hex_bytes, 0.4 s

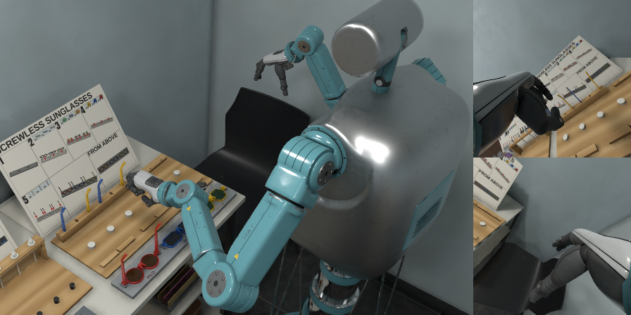R 172 955 1481, 0 100 0, -72 0 69, 96, tips 15 -12 123, 21 106 124, 4 106 125. L -201 1074 1075, -42 87 27, 74 50 -45, 10, tips 18 -29 106, 18 -65 108, 7 -43 74. Base. Camera 1264, 4 65 76, 100 -7 0

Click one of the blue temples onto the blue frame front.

8008008008008008000008008008008008008008008008008B8457A577FA801818E55800800800800800800800800800800800800
